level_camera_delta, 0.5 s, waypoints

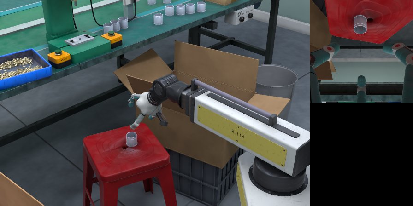R -83 898 1403, -42 78 47, -90 -32 -29, 88, tips 0 -52 147, 45 26 146, -45 26 146. Camera 1513, -1 51 86, 100 2 0

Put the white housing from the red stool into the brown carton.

R496616506502500501501t500500500i501500500m500500500
